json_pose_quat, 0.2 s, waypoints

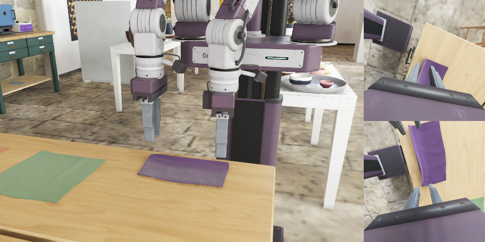R 463 -187 72, 1 0 -100, 100 1 1, 30. L 463 -16 51, 1 0 -100, 99 15 1, 30. Camera 1159 91 376, -90 -26 -34, -28 96 -1
{"right": {"position": [0.463, -0.187, 0.072], "rotation": [0.003, 0.704, 0.711, 0.002], "gripper": 0.030}, "left": {"position": [0.463, -0.016, 0.051], "rotation": [0.004, 0.653, 0.757, 0.002], "gripper": 0.030}}

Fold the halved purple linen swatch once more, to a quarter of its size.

{"right": {"position": [0.464, -0.227, 0.104], "rotation": [0.001, 0.704, 0.710, 0.000]}, "left": {"position": [0.464, -0.019, 0.060], "rotation": [0.001, 0.591, 0.807, -0.002]}}
